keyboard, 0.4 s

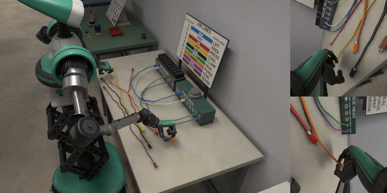R 136 934 840, 43 76 -49, 75 0 66, 0, tips 18 36 106, 19 55 109, 7 45 64, -10 43 57, -21 41 52. L -301 947 1520, -12 87 47, -96 1 -26, 14, tips 17 -26 107, 18 -68 108, 6 -43 74, -10 -40 66, -21 -39 60. Base. Camera 982, 0 61 79, 100 0 0

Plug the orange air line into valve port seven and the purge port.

L> a7 w12 q1 x2 thumb 0 2 0 index 0 1 0 middle -1 0 0
